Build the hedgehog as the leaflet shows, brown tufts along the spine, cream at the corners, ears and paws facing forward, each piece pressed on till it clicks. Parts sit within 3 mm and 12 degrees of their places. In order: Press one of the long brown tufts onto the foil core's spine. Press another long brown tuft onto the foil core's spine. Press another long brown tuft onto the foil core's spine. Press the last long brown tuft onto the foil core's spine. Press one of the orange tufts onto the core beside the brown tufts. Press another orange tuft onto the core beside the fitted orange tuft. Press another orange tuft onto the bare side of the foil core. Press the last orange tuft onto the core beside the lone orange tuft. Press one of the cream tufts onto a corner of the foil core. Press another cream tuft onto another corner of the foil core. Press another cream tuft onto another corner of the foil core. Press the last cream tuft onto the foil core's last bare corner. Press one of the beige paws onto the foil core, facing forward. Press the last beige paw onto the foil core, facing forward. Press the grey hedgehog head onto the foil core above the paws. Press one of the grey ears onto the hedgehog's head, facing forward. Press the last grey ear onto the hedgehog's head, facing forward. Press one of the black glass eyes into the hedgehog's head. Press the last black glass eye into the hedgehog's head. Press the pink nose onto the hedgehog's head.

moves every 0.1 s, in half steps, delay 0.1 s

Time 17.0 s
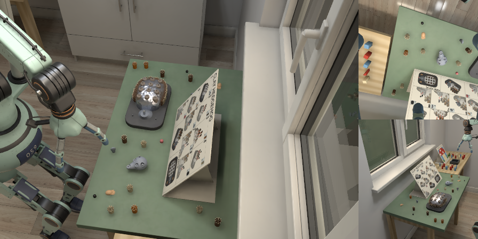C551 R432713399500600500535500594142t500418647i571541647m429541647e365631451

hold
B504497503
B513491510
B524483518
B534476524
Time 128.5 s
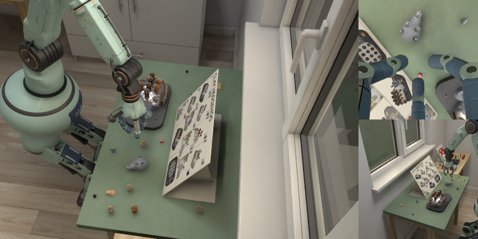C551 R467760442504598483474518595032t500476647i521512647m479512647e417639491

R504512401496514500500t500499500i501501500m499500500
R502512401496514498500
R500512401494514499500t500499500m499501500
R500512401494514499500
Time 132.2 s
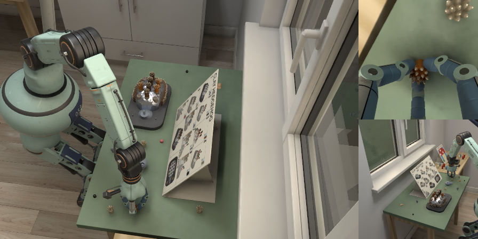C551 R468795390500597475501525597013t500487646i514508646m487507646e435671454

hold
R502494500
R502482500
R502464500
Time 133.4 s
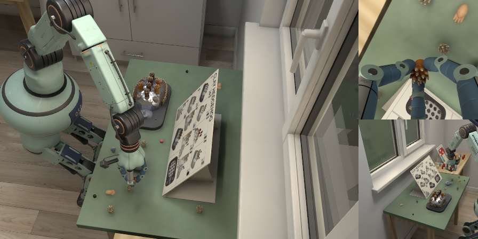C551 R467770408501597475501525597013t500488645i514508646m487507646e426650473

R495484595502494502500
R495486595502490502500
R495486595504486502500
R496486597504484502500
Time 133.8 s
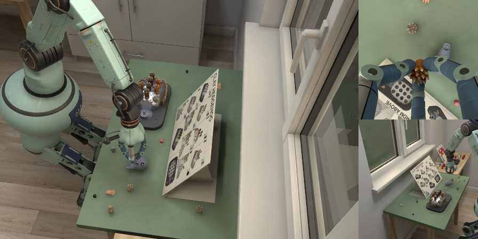C551 R466766429501597476494524597013t500488645i514508646m488507646e422642485

R498486597504484500500
R499486593504484500500
R499486593504484502500
R495484593504482502500
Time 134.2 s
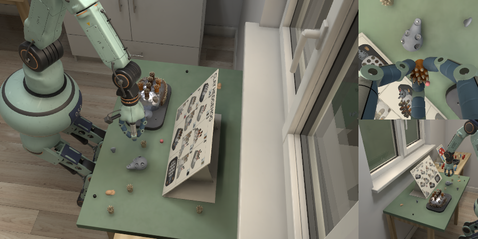C551 R466763450504597478482523596013t500488645i514508646m488507646e415637496

R493484593504482502500t500516491i475488483
R495488593504482502500
R499490595504480502500
R504494596504482502500
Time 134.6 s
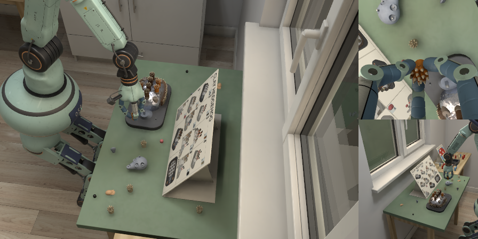C551 R465760471506598480468521592013t500488645i514508646m487507647e407633503

R506496596504482502500
R506498596504482500500
R505500594504482500500
R506500596504484502500
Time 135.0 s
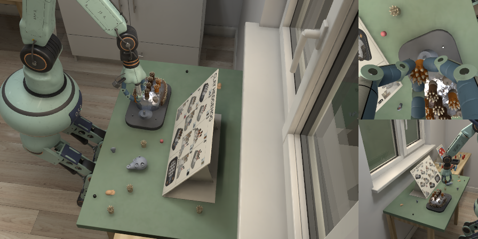C551 R466759492509598482456520587013t500488645i514508646m487507647e404632507

R506500598504484502500
R508500598504484502500
R508502598504486502500
R509514594504492500500
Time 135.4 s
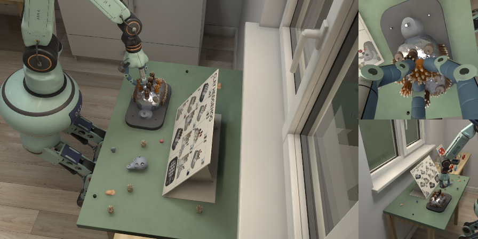C551 R467759514509598484446518582012t500488645i514508646m487507647e405632509

R511526585502496500500
R507540554502498502500
R502550522t500515492
R501542506t500513494i478490486m522489486
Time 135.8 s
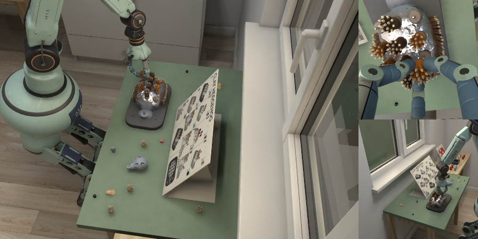C551 R468767526509598485444518581012t500488645i514508646m487507647e415636514

R500526502t500514493i476489484m524488484
R500512500t500513494i478490486m522489486
Rt500510495i482492489m518491489
hold
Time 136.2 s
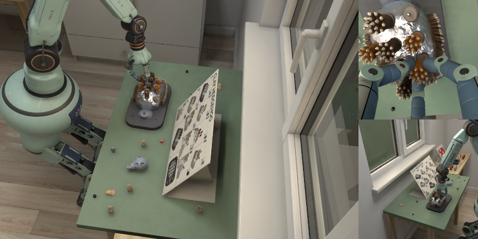C551 R468771526509599486444517581013t500487646i514508646m487507647e418637515

hold
R500500498502500500500
R502500498504500500500
R502500498504500502500
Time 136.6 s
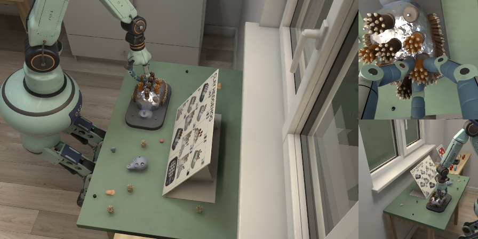C551 R468771526509599487444516581013t500487646i514508646m487507647e417637515

R500500498504500502500
hold
R500502498
R500504500
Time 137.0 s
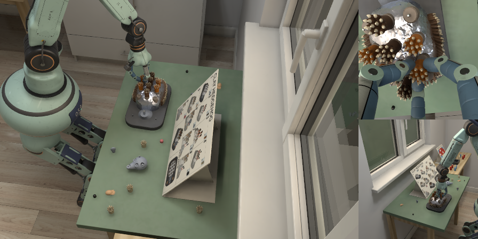C551 R468771526509599489444514582013t500487646i514508646m487507647e417637514

R500504500
R500506500
R500508500
R502508500t500512494i479491488m521490487
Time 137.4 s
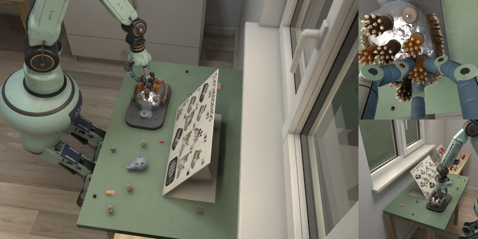C551 R468772526509599489444514582013t500487646i514508646m487507647e418638515

R502508500t500510495i481492490m519492489
R502506500502500500500
R502506500t500512494i479491488m521490487
R502506500t500511494i480491488m520490488
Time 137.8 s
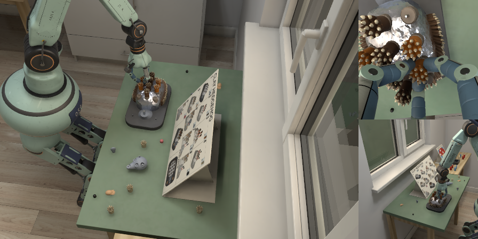C551 R468774526508599490444513582013t500487646i514508646m488508647e419638515

R502508500t500513493i478490486m522489486
R502508500t500514492i475489484m524488484
R500500500t500515492i474488483m524487483
Ri475489484
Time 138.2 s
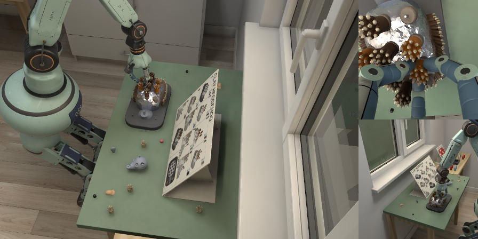C551 R468774526509599490444513582013t500488646i514508646m488507646e420638515

hold
R502500500
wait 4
R502498500
hold
R502496500
hold
R500500500
R502500500
hold
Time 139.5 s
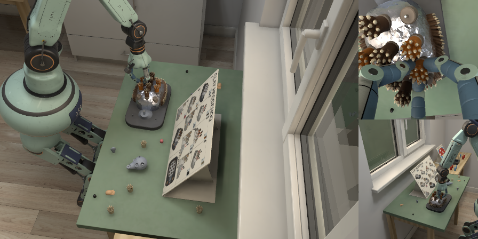C551 R468774526509599490444513582014t500487646i515508646m488508647e420638515

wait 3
Rt500511495i480491489m519491489
Rt500504498i493497497m507497497
Rt500499500i501500500m499500500
Rt500497500i502501500m497501500
Rt500495500i503502500m496502500
Rt500493500i504503500m494503500
Rt500494500i505503500m496502500
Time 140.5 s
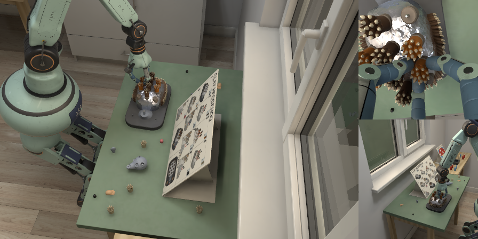C551 R468774526509599490444513582022t500484645i519511646m483510647e420638515

Rt500493501i501501500
R502500498t500493502i499499500
R502492498t500492502
R502482498t500492503
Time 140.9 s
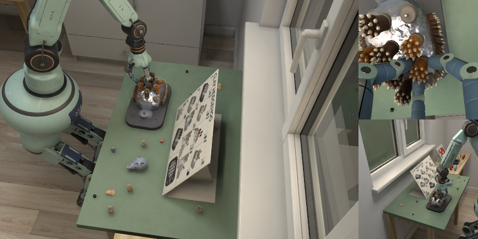C551 R468773526509599489444514582027t500480645i520511646m481511647e419638515

R500466498t500492502
R499452494
R502440478t500499500
R504438457498500500500t500504499
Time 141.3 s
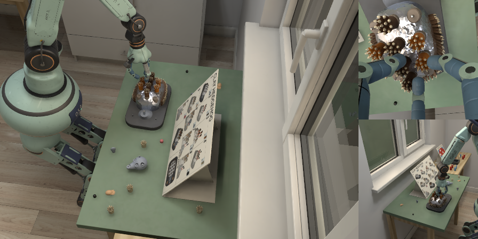C551 R468763524509599490444514582031t500473647i519511646m481511647e410634511

R503460433498502500500t500505499
R504488417498504500500t500503500i501501501m499500500
R505502409496504500500i501501500
R505506409494504499500t500499500i501501500m499501500
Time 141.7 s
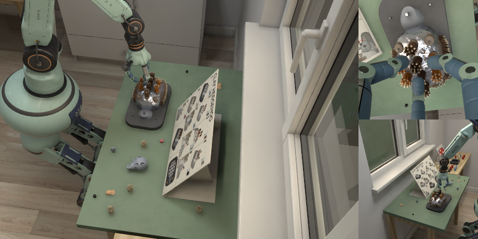C551 R469758506509599488446514583029t500477647i520511647m480511647e405632508

R503506409
R503504409496504498500t500499500m499501500
R505506409494504499500t500499500i501500500
R505508409494504499500t500499500i501501500m499501500
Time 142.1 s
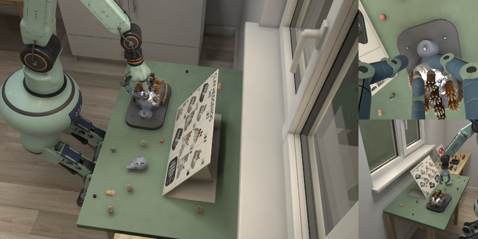C551 R470759486509599486448517584031t500476647i520512647m480512647e407633505

R505510411494504497500t500499500
R505514409494506497500t500499500i501501500m498501500
R504526415494506499500t500499500
R505542425494504499500t500499500i501500500
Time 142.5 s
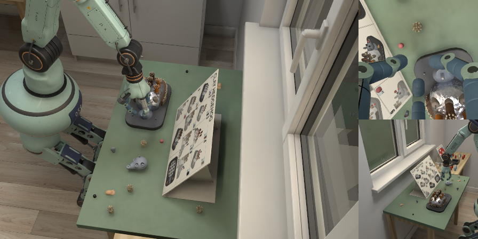C551 R471762467510598482452520585034t500475647i522513647m478513647e412635500

R503562449
R501576474496504498500
R499572492494504499500
R500558500496502498500
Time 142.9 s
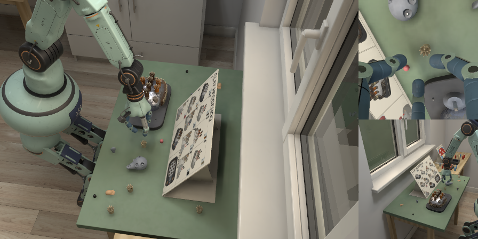C551 R471777459510597479454523586035t500474647i522513647m478513647e424642494

R500540502498502498500
R500524500
R500510500
hold
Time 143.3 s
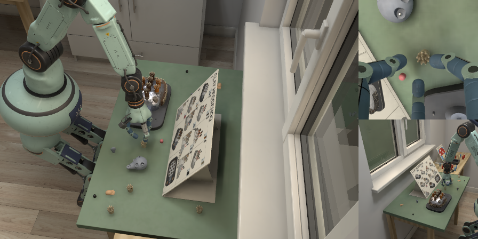C551 R472783460511597478455524586035t500474647i522513647m478513647e429645492

hold
hold
R500508500
R500516500
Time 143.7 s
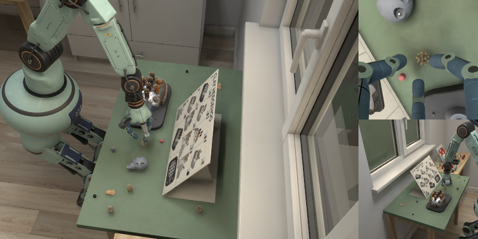C551 R471784460511597478455524586035t500474647i522513647m478513647e429645492

R502528500
R502540500
R500546500
R502542500
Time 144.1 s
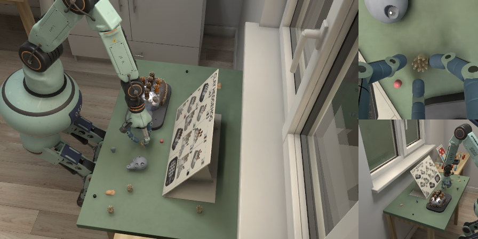C551 R472792460511597478455524586035t500474647i522513647m478513647e436651489

R500530500502500498500
R502516500
R500508500
hold
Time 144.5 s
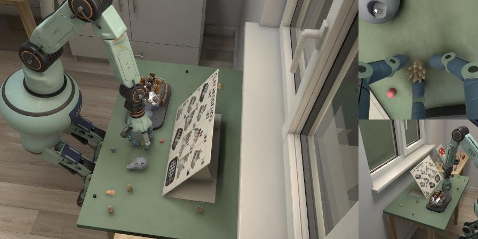C551 R472796460512597479455524586035t500474647i522512646m478513647e439654488

hold
hold
Rt500506500i496498500m504498500
hold
Rt500506500i496498500m504498500
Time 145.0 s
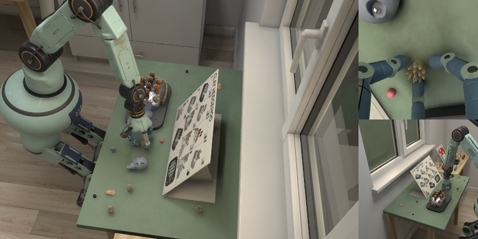C551 R472796460512597479455524586029t500479647i520511647m480512647e439654488

Rt500506500i496498500m504497500
Rt500506500i496498500m504497500
Rt500506500i496498500m504497500
Rt500506500i496498500m505498500
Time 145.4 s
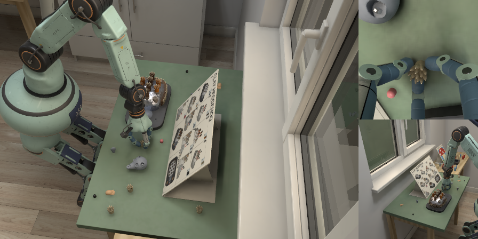C551 R472796460512597479455524586018t500486647i516509647m484509647e439654488

Rt500501500i499500500m505498500
Rt500505497i494496497m506497497
Rt500512493i485491491m514492491
Rt500515492i481489489m517490489
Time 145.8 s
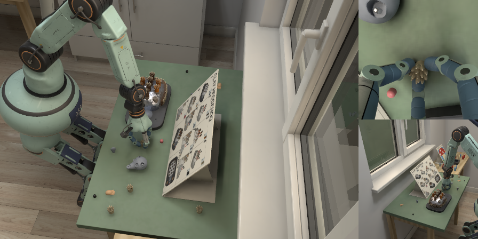C551 R472796460512597479455524586014t500488646i515508647m486508647e439654488

Rt500513493
hold
R500496500i482491490
R500488500m516492490
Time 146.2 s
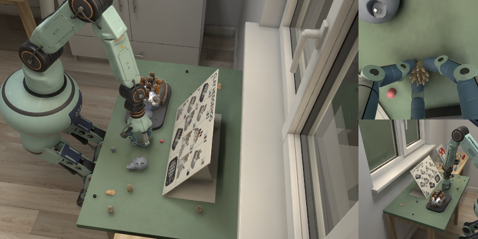C551 R472796460512597479455524586013t500488646i514508646m486507646e439654488

R500474500
R500458500
R500438500
R500420502
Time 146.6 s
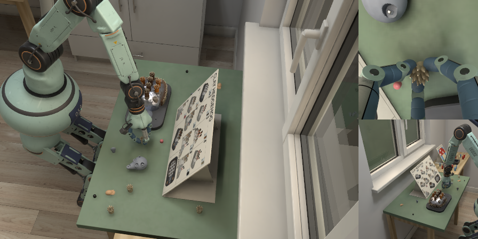C551 R472787460512597479455524586013t500489646i514508646m486507646e432647491

R498416516i481490489m518491490
R495420535t500514492i479489487m520490488
R495432553500498502500t500516491i477487485m522489486
R493444571t500517491i476487484m523488485
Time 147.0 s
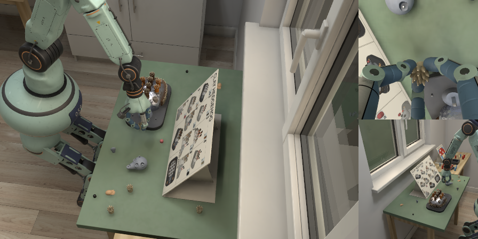C551 R471769467512597479455524586012t500489646i514508646m487507646e417637499

R490456581502496502500
R490464585
R491472587502496504500
R493480589504494504500
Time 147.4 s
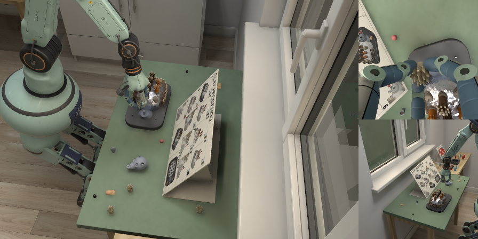C551 R469760485511597479452523585012t500489646i514508646m487507646e406633506

R497486591504494502500
R501494590504496502500
R505500594504496504500
R508504598504494504500
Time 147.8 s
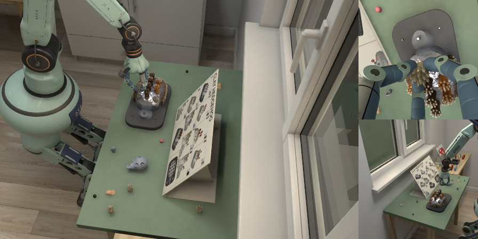C551 R469758505510598482449521583012t500490646i514508646m487507646e405632508

R506506596504494502500
R502506596504496502500
R503516590504496502500
R504534582504496502500
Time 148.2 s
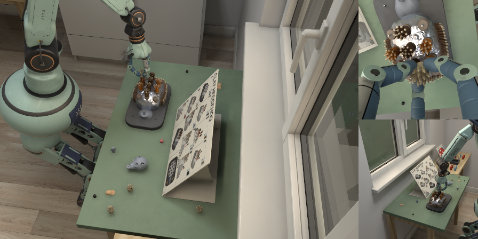C551 R469760526510598484445519582012t500490646i514508646m487507646e410634513

R502546558t500515491i475487483m524489484
R501554528502498500500
R499548506
R500532500
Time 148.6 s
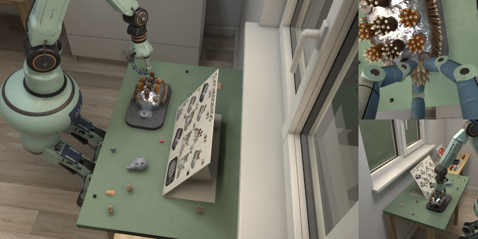C551 R469770534510598485444518581012t500490645i514508646m487508646e419638518

R500516500
R500506500
R500502500
hold
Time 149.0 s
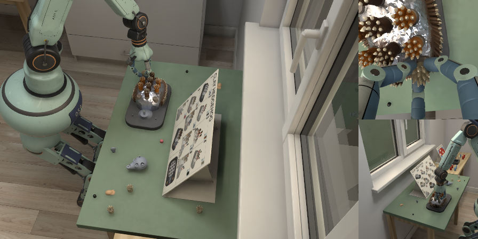C551 R469773534510598485444518581012t500490645i514508646m487508646e421639519

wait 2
Ri475488484
R502500500
R502500502
hold
R502502500
R502504500
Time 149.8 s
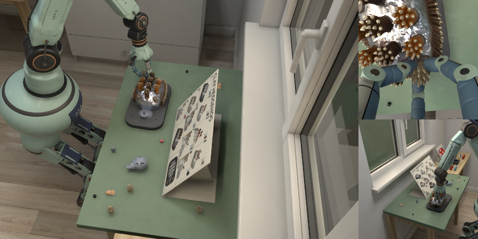C551 R470773534510598485444518581012t500490645i514508646m487508646e421639519

R500504500t500514492i474488483
R500506500
R500506500
R500506500
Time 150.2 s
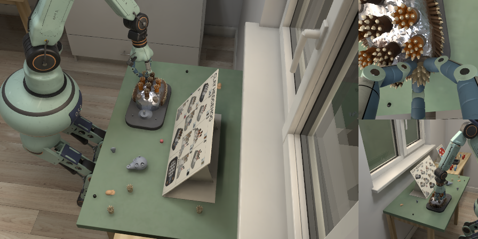C551 R470774534510598485444518581012t500490645i514508646m487508646e422640519

R500508502
R500510502
R502508500
R502506500i474489483m524490485
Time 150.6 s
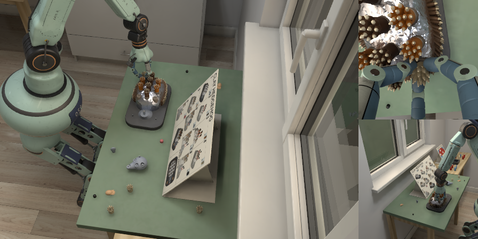C551 R470775534510598485444518581012t500490645i514508646m487507646e423640520

R502506500
R502508500
R500508502
R502500500
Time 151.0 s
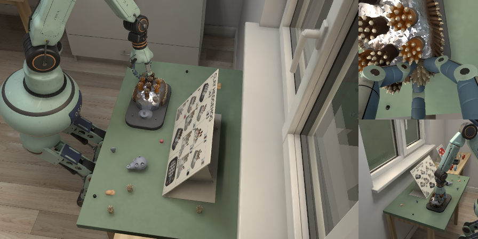C551 R470776534510598485444518581012t500490645i514508646m487508646e424641520

hold
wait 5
R502500502
hold
R502498502
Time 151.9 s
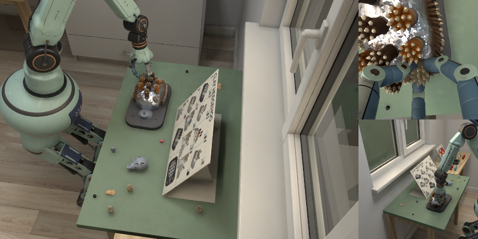C551 R470776534510598485444518581012t500490645i514508646m487508646e423641520

R502496502
R500500500500500500500t501514493i473490483
hold
hold
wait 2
